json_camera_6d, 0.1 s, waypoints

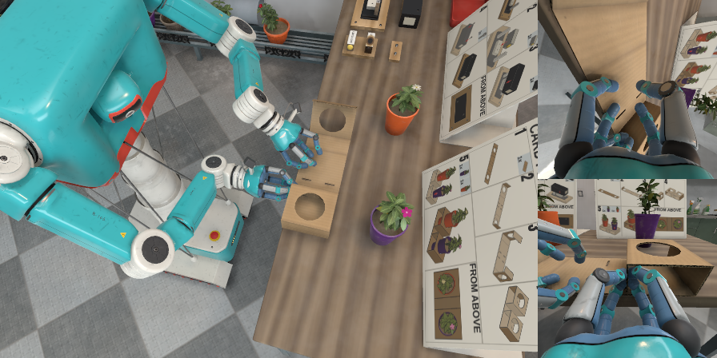R 62 24 953, 96 20 -19, -14 94 30, 0, tips 0 -7 122, 7 0 123, 0 7 123, -8 0 123. L 112 -56 990, 73 59 35, 68 -65 -34, 37, tips 0 25 123, 25 0 123, 0 -25 123, -25 0 123. Base. Camera 883, -8 -46 -88
{"right": {"position": [0.062, 0.024, 0.953], "rotation": [-0.245, 0.259, -0.934, -0.139, 0.944, 0.298], "gripper": 0.000, "thumb": [0.000, -0.007, 0.122], "index": [0.007, 0.000, 0.123], "middle": [0.000, 0.007, 0.123], "ring": [-0.008, 0.000, 0.123]}, "left": {"position": [0.112, -0.056, 0.990], "rotation": [-0.029, -0.484, 0.875, 0.683, -0.649, -0.336], "gripper": 0.037, "thumb": [0.000, 0.025, 0.123], "index": [0.025, 0.000, 0.123], "middle": [0.000, -0.025, 0.123], "ring": [-0.025, 0.000, 0.123]}, "base": [0.000, 0.000, 0.000]}

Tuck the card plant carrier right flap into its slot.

{"right": {"position": [0.062, 0.025, 0.955], "rotation": [-0.239, 0.256, -0.937, -0.136, 0.946, 0.293], "gripper": 0.000, "thumb": [0.000, 0.021, 0.097], "index": [-0.033, 0.000, 0.078], "middle": [0.000, -0.033, 0.078], "ring": [0.031, 0.000, 0.080]}, "left": {"position": [0.112, -0.055, 0.994], "rotation": [-0.027, -0.479, 0.877, 0.676, -0.655, -0.337], "gripper": 0.042, "thumb": [0.000, 0.026, 0.123], "index": [0.035, 0.000, 0.125], "middle": [0.000, -0.031, 0.125], "ring": [-0.025, 0.000, 0.123]}, "base": [0.000, 0.000, 0.000]}
